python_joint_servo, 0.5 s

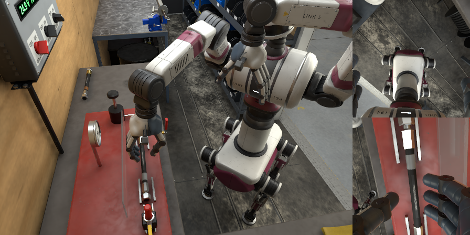R joints 153 -14 -11 61 19 -68 44, 729 -174 172, 15 0 -99, 68 -73 10, 31, tips 0 -25 145, 23 23 147, 0 24 146, -23 24 146. L joints 170 9 66 82 -28 -93 151, 460 0 333, 0 0 -100, 0 -100 0, 126, tips 0 76 145, 23 -74 147, 0 -74 147, -23 -74 147. Torso joints 124. Camera 1071 182 751, -61 -43 -67, -57 82 0
right.servo_j([2.676, -0.238, -0.198, 1.063, 0.325, -1.195, 0.760])
right.gripper.move(0.031)
right.move_thumb(0.000, -0.025, 0.145)
right.move_index(0.023, 0.023, 0.147)
right.move_middle(0.000, 0.024, 0.146)
right.move_ring(-0.023, 0.024, 0.146)
left.servo_j([2.960, 0.158, 1.148, 1.437, -0.497, -1.627, 2.632])
left.gripper.move(0.126)
left.move_thumb(0.000, 0.076, 0.145)
left.move_index(0.023, -0.074, 0.147)
left.move_middle(0.000, -0.074, 0.147)
left.move_ring(-0.023, -0.074, 0.147)
torso.move(0.124)

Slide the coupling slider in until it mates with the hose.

right.servo_j([2.738, -0.207, -0.124, 1.128, 0.450, -0.987, 0.790])
right.gripper.move(0.039)
right.move_thumb(0.000, -0.029, 0.145)
right.move_index(0.023, 0.028, 0.147)
right.move_middle(0.000, 0.028, 0.147)
right.move_ring(-0.023, 0.028, 0.147)
